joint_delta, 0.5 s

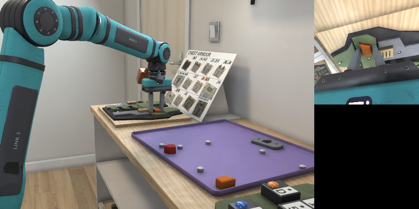R joints -47 12 93 2 74 -57, 549 528 47, -1 3 -100, -97 -23 1, 33. Base. Camera 372 -739 333, 14 97 -21, 99 -14 0

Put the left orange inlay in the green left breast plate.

R539458512500531482504 B500500500
